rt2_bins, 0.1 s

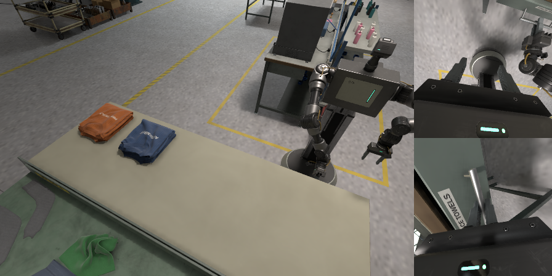R 594 -7 704, 85 5 -53, -53 -3 -85, 11. L 438 211 961, 0 0 -100, 6 -100 0, 70. Base. Camera 1693 -257 2016, -61 -34 -72, -50 86 2

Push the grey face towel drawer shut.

0 130 128 128 128 128 128 242 128 128 128 128 128 128 92 128 128 128
